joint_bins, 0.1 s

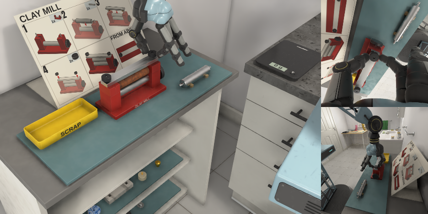R joints 45 40 50 107 -39 52 -168, 684 -87 151, 0 0 -100, -98 -20 0, 26, tips 0 -26 175, 30 105 172, 0 23 178, -30 105 172. Torso joints 530. Camera 101 723 736, 44 -64 -63, -82 -57 1

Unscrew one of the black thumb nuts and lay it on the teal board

128 128 128 128 128 128 128 62 128 126 128 128 132 125 128 129 128 128 132 125 128
